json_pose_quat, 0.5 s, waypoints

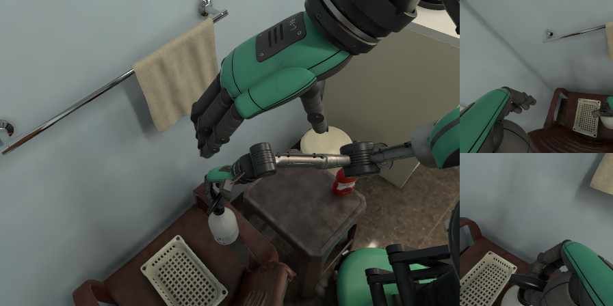R 636 -197 863, 21 33 -92, 81 -59 -3, 7, tips 16 33 124, 26 55 125, 5 55 125, -10 43 56, -22 42 51. L 496 -44 1354, 0 0 -100, -100 0 0, 96, tips 15 12 123, 21 -106 124, 4 -106 125, -13 -107 122, -28 -104 102. Camera 495 170 1611, 12 -57 -81, -99 -4 -12
{"right": {"position": [0.636, -0.197, 0.863], "rotation": [0.102, -0.876, -0.440, -0.169], "gripper": 0.007, "thumb": [0.016, 0.033, 0.124], "index": [0.026, 0.055, 0.125], "middle": [0.005, 0.055, 0.125], "ring": [-0.010, 0.043, 0.056], "little": [-0.022, 0.042, 0.051]}, "left": {"position": [0.496, -0.044, 1.354], "rotation": [0.000, 0.707, -0.707, 0.000], "gripper": 0.096, "thumb": [0.015, 0.012, 0.123], "index": [0.021, -0.106, 0.124], "middle": [0.004, -0.106, 0.125], "ring": [-0.013, -0.107, 0.122], "little": [-0.028, -0.104, 0.102]}}

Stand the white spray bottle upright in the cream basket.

{"right": {"position": [0.707, -0.116, 0.831], "rotation": [0.105, -0.865, -0.460, -0.173], "gripper": 0.000, "thumb": [0.023, 0.069, 0.106], "index": [0.020, 0.038, 0.117], "middle": [0.004, 0.036, 0.113], "ring": [-0.011, 0.042, 0.056]}, "left": {"position": [0.495, -0.044, 1.355]}}
